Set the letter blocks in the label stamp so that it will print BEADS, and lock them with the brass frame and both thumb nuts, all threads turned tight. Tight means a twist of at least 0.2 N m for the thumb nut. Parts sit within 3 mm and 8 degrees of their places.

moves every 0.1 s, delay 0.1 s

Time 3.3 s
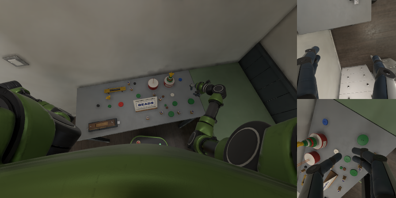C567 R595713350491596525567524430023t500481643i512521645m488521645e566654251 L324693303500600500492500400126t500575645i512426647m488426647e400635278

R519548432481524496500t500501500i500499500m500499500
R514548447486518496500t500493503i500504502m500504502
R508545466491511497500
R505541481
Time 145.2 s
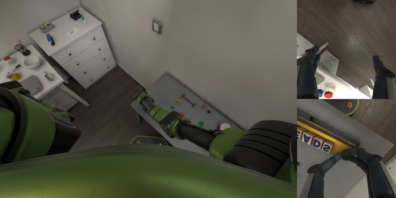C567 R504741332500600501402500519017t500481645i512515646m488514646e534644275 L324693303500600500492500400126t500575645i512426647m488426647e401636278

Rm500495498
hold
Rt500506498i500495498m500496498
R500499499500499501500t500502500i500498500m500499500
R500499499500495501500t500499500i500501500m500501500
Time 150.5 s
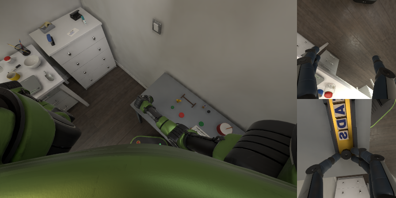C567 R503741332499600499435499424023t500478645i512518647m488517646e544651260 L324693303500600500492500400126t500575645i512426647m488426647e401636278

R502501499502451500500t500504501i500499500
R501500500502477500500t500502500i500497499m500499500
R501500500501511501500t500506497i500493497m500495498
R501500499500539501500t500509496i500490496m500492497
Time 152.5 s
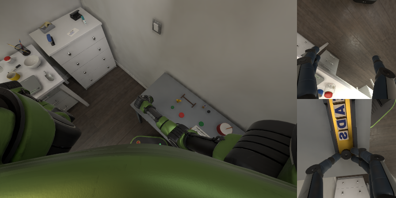C567 R503741332499600499436499423023t500478645i512517647m488518646e544651260 L324693303500600500492500400126t500575645i512426647m488426647e401636278

R502501500502451500500t500505500i500500499
R501500500502477500500t500504499i500497499m500497499
R501500500501511501500t500509496i500492497m500494497
R501500499500539501500t500511495i500488496m500490496
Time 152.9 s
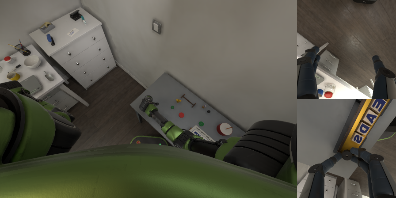C567 R503741332500600500479500402019t500481646i512517647m488516647e551653253 L324692303500600500492500400126t500575645i512426647m488426647e400636278

R500500499500558501500
R500499500500567500500t500511496m500490497
R500499500500571499500
R500499500500573499500m500491497
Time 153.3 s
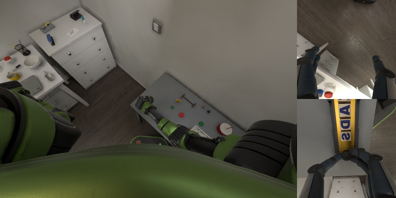C567 R504742332498600500427499431016t500481645i512515646m488515646e545652258 L324693303500600500492500400126t500575645i512426647m488426647e401636278

R500498500500573499500
R501498500499570499500
R501498500499551499500
hold
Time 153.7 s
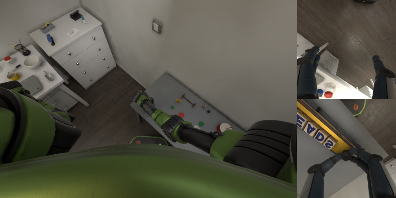C567 R504742332499600501400499502016t500481645i512515646m488514646e536646271 L324693303500600500492500400126t500575645i512426647m488426647e401636278

hold
hold
hold
R500499500500501501500
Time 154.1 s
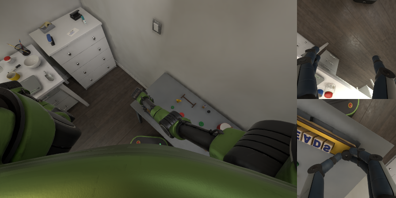C567 R504741332500600501402500518016t500481645i512515646m488514646e534644275 L324693303500600500492500400126t500575645i512426647m488426647e401636278

hold
hold
R500499500500499500500t500509497i500493498m500494498
R500498500500495500500t500503499i500498499m500498499
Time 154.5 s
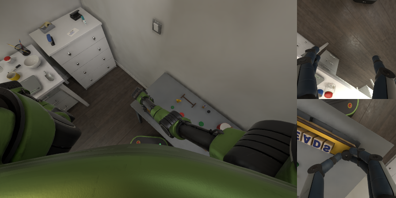C567 R504741332499600501402499519016t500481645i512515646m488514646e534644275 L324693303500600500492500400126t500575645i512426647m488426647e401636278

R500497500500477500500t500499500i500501500m500501500
R500497500501456500500t500498500i500502500m500502500
R500497500501440500500t500497500i500503500m500504500
R501497499501432499500i500503500
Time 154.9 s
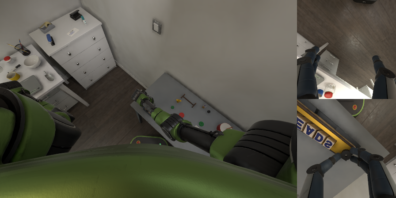C567 R503741332499600500400499491021t500478645i512517646m488516646e535646272 L324693303500600500492500400126t500575645i512426647m488426647e401636278

R502498498501429499500
R502499498501428499500t500503500i500497500m500497500
R502500498502428499500
R502501499502432500500t500504500
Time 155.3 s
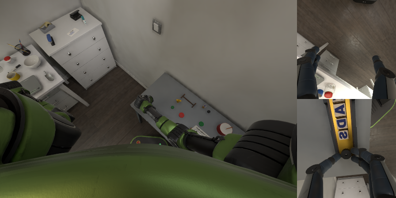C567 R503741332499600499436499423022t500478645i512518646m488517646e544651260 L324693303500600500492500400126t500575645i512426647m488426647e401636278

R502501499502452500500t500499500i500499500m500501500
R502500500502477500500t500504499i500496499m500498499
R501500499501511501500t500508497i500492497m500494498
R501501499500539501500t500512496i500490496m500491497
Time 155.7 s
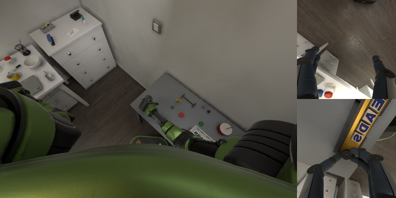C567 R503741333500600500479500402019t500480645i512517647m488516646e550653253 L324693303500600500492500400126t500575645i512426647m488426647e401636278

R501500499500558501500t500506498i500494498m500495499
R501500499500567500500t500507498i500494498m500495499
R501499499500571500500t500508497i500493498m500495498
R501499499500573500500t500510497i500492498m500494498
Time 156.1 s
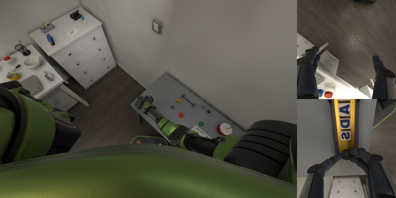C567 R503741332498600500427499431017t500481644i512516646m488514646e545652258 L324693303500600500492500400126t500575645i512426647m488426647e401636278

R501499499500573499500t500511496i500491497m500493497
R501499499499569499500t500508497i500494498m500495498
R501499499499550499500t500503499i500498499m500498499
R501499499499524499500t500499500i500501500m500501500
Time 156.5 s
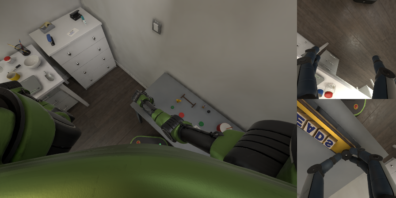C567 R504741332499600502400499502017t500481644i512515646m488513645e536646270 L324693303500600500492500400126t500575645i512426647m488426647e401636278

R500498499499489500500t500498500i500503500m500503500
R500497499499460500500t500497500i500503500m500504500
R501497498500441500500m500503500
R502498498501433499500i500502500
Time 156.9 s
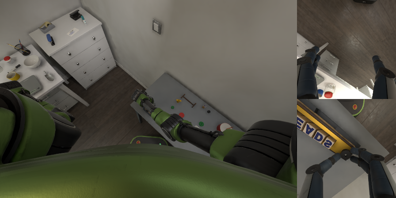C567 R504741332499600500401499490023t500477645i512518646m488516645e535646271 L324693303500600500492500400126t500575645i512426647m488426647e401636277

R502498498501430499500
R501499499501429499500t500502501i500497500m500498501
R501500499501428499500t500503501
R502501499502432500500i500496501
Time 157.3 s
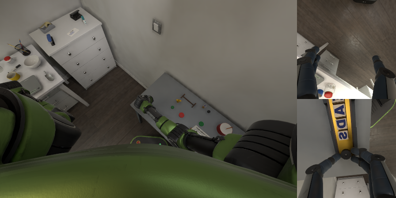C567 R503741332499600499435499424023t500478645i512518646m488517646e543651260 L324693303500600500492500400126t500575645i512426647m488426647e401636278

R502501499502451500500t500504500
R502500500502477501500t500502499i500499499m500499499
R501500500502511501500t500507497i500495497m500495498
R501500499501539501500t500511496i500490496m500491497
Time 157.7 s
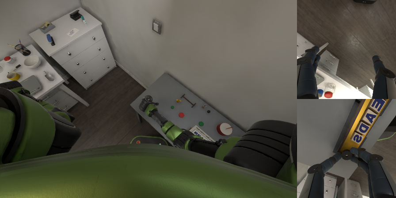C567 R503741332500600500479500402020t500480645i512517647m488516646e550653253 L324693303500600500492500400126t500575645i512426647m488426647e401636278

R500499499500558501500t500507497i500493497m500494498
R500499500500567500500t500507498i500494498
R500499500500571500500t500508497i500494498m500494498
R500498500500572499500t500510497i500493498m500493498
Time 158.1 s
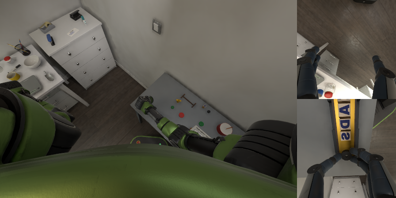C567 R503742332498600500427499432017t500481645i512516646m488514646e545652258 L324693303500600500492500400126t500575645i512426647m488426647e401636278

R501498500500573499500t500511496i500492497
R501498500499569499500t500508497i500494498m500495498
R501498499499550499500t500503499i500498499m500498499
R500498499499524500500t500499500i500501500m500501500
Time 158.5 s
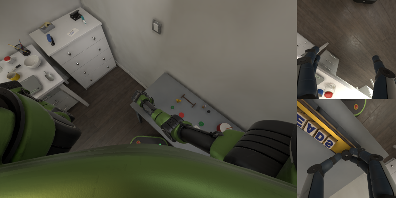C567 R504742332499600501400499502017t500480644i512515646m488514646e536646271 L324693303500600500492500400126t500575645i512426647m488426647e401636278

R500497499499489500500t500498500i500502500m500503500
R500496499500461500500t500497500i500503500m500503500
R501497499500441500500
R502498498501433499500
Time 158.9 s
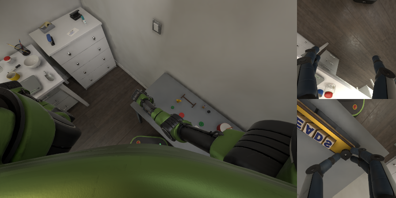C567 R503741332499600501400499490023t500477645i512518646m488517646e535646271 L324693303500600500492500400126t500575645i512426647m488426647e401636277

R502499498501430499500
R502499499501429499500t500502501i500497501m500498501
R502500499501428499500t500503501
R502501500502432500500t500503501i500496501
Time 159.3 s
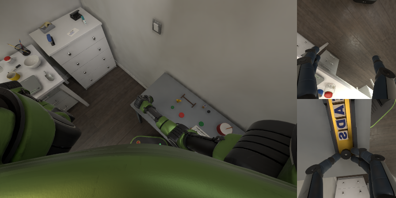C567 R503741332499600499435499424023t500477645i512518646m488517646e544651260 L324693303500600500492500400126t500575645i512426647m488426647e401636278

R502501499502451500500t500505500
R501500500502476500500t500501499i500498499
R501500499501511501500t500505498i500495498m500495498
R501500499501539501500t500509496i500491496m500491497
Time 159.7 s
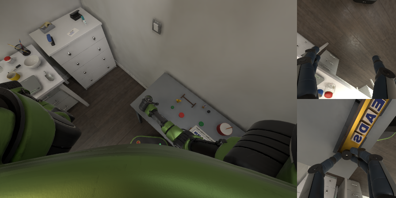C567 R503741332500600500479500402020t500480645i512517647m488516647e550653253 L324693303500600500492500400126t500575645i512426647m488426647e401636278

R500500500501558501500t500512495i500489496m500489496
R500499500500567500500i500491497
R500499500500571500500
R501498500500573500500m500491497
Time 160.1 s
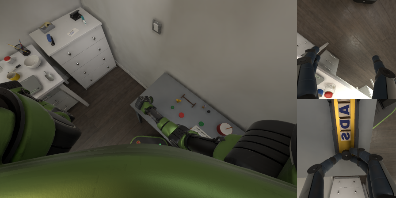C567 R503742332499600500427499432016t500481644i512515646m488514646e545652258 L324693303500600500492500400126t500575645i512426647m488426647e401636278

R501498500500573500500
R501498500499569499500t500509498i500494498m500494498
R501498500499550499500t500503499i500498499m500498499
R501498500499524499500t500499500i500501500m500501500
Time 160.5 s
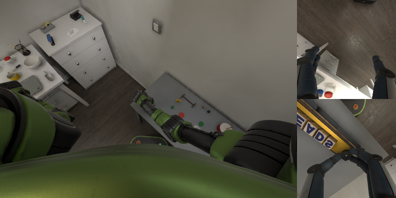C567 R504742332499600501400499502017t500481645i512515646m488514646e536646270 L324693303500600500492500400126t500575645i512426647m488426647e401636278

R500497499499489500500t500498500i500502500m500502500
R500497499500460500500t500497500i500503500m500503500
R500497499500441500500i500503500m500503500
R501498498501433499500
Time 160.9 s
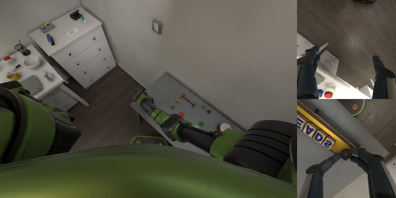C567 R504741332499600501400499490023t500477645i512518646m488516646e535646271 L324693303500600500492500400126t500575645i512426647m488426647e401636277

R502498498501430499500t500499500i500502500m500502500
R502499498501428499500t500503501i500496500m500497500
R502500499501428499500
R502501499502432500500t500504500
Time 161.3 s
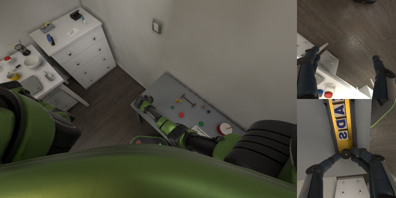C567 R503741332499600499435499424023t500478645i512518647m488517646e544651260 L324693303500600500492500400126t500575645i512426647m488426647e401636278

R502501500502451500500t500501500i500499500m500501500
R501500500502477500500t500505498i500496498m500497499
R501500500501511501500t500509497i500492497m500493498
R501500499501539501500t500510496i500491497m500492497
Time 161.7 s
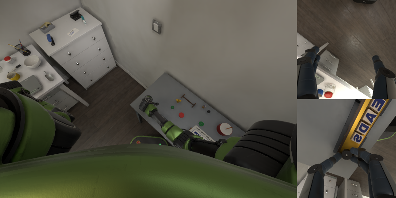C567 R503741332500600500479500402019t500480645i512517647m488516646e550653253 L324693303500600500492500400126t500575645i512426647m488426647e401636278

R501500499500558501500t500507497i500494498m500495498
R501499499500567500500t500508497i500494498m500495498
R501499499500571500500i500493498m500495498
R501499499500572500500t500510497i500492498m500494498
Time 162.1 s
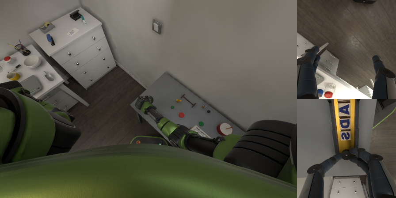C567 R504741332498600500427499432017t500481644i512515646m488514646e545652258 L324693303500600500492500400126t500575645i512426647m488426647e401636278

R501499499500573499500t500511497m500493498
R501499499499569499500t500512496i500491497m500492498
R501498499499551499500
hold
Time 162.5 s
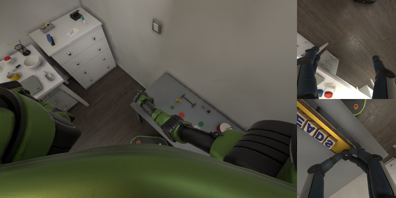C567 R504741332499600502400499502016t500481645i512515646m488513646e536646271 L324693303500600500492500400126t500575645i512426647m488426647e401636278

hold
Rt500509497i500493498m500494498
R500499499t500508497i500494498m500496498
Rt500508498
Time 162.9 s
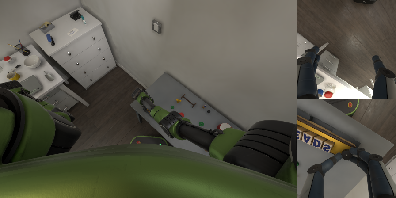C567 R504741332500600501402500519016t500481645i512515646m488514646e534644275 L324693303500600500492500400126t500575645i512426647m488426647e401636278

hold
Rt500506498i500495498m500497499
Rt500502499i500499500m500499500
R500499499499495500500t500499500i500501500m500501500
R500498499500477500500t500498500i500503500m500502500
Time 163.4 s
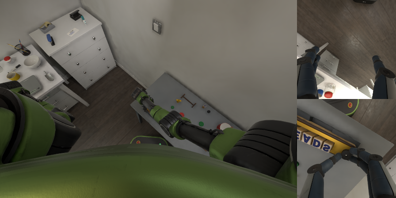C567 R504741332500600501402500519018t500480645i512515647m488514646e533644275 L324693303500600500492500400126t500575645i512426647m488426647e401636278

R501497499500456500500t500497500i500504500m500504500
R501497498500440500500m500504500
R502498499501432500500
R502499498501429500500
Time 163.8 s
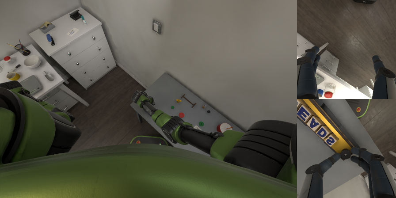C567 R503741332499600500404499473025t500476645i512519647m488518646e537647269 L324693303500600500492500400126t500575645i512426647m488426647e401636278

R502499498502428500500t500503500i500496500m500497500
R502500499502428500500t500504501m500497501
R502501500502432500500
R502501500502452500500t500501500i500499500m500501500
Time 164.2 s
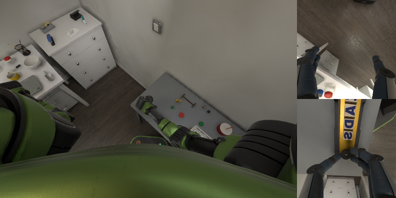C567 R503741332499600499452498412021t500479646i512517647m488516647e546652257 L324693303500600500492500400126t500575645i512426647m488426647e401636278

R501500500502477500500t500504498i500496499m500497499
R501500500502511500500t500509496i500492497m500494497
R501500499501539500500t500508497
R501499499500558501500t500508498m500493498
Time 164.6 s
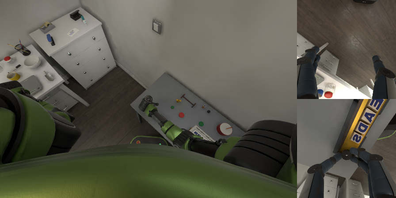C567 R503741332500600500471500404018t500481645i512516646m488515646e550653253 L324693303500600500492500400126t500575645i512426647m488426647e401636278

R501499500500567500500i500493498m500494499
R501499500500571500500t500509497i500492497m500494498
R501499500500573499500t500510496i500491497m500493498
R501499499499573499500t500512496i500490497m500493497
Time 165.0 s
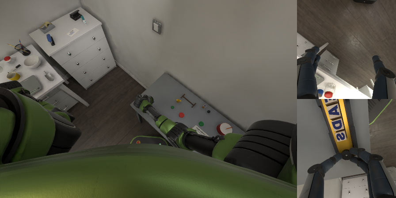C567 R503742332498600500415499447017t500481645i512515646m488514646e542651261 L324693303500600500492500400126t500575645i512426647m488426647e401636278

R501498499499569499500t500509497i500492498m500495498
R501498499499550499500t500503499i500498499m500498499
R501498499499524499500t500499500i500501500m500501500
R500497499499489500500t500498500i500503500m500503500
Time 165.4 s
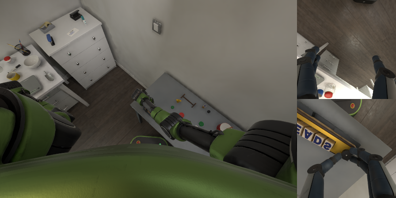C567 R504741332499600501401499512018t500480645i512516646m488514646e534645273 L324693303500600500492500400126t500575645i512426647m488426647e401636278

R500497499500460500500t500497500i500503500m500504500
R500497499500441500500t500497500i500503500
R501498498501433500500
R502498498501430499500
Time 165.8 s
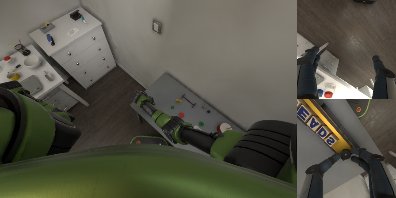C567 R503741332499600500404499472025t500477645i512519646m488518646e537647269 L324693303500600500492500400126t500575645i512426647m488426647e401636278

R502499498501429499500t500503501i500496500m500497501
R502500499502428500500
R502501500502432500500t500504500
R502501500502451500500t500506500
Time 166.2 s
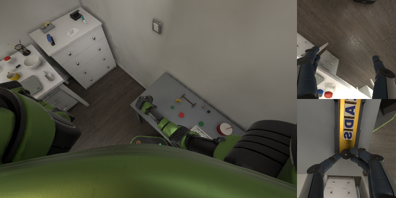C567 R503741332499600499452499412021t500478646i512517647m488516647e546652257 L324693303500600500492500400126t500575645i512426647m488426647e401636278

R501500500502477500500t500504499i500497499m500498499
R501500499501511501500t500508497i500493497m500494497
R501500499501539501500t500511495i500488496m500490496
R501500499500558501500t500512495i500489496
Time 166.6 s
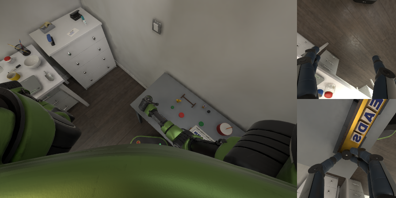C567 R503741332500600500471500404018t500481645i512516646m488515646e550653253 L324693303500600500492500400126t500575645i512426647m488426647e400636278

R501499500500567500500m500490497
R501499500500571500500m500491497
R501498500500572499500
R501498499500573499500
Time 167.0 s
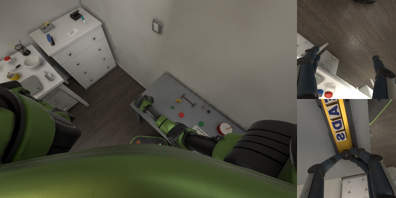C567 R504742332498600500415498447016t500481645i512515646m488514646e542651261 L324693303500600500492500400126t500575645i512426647m488426647e401636278

R501498499499570499500
R501498499499551499500
hold
hold
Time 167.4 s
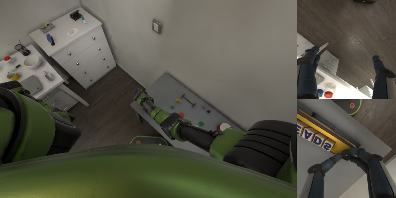C567 R504741332499600501401499513016t500481645i512515646m488514646e535645273 L324693303500600500492500400126t500575645i512426647m488426647e401636278

R500498499499505500500
hold
hold
R500499499500500500500
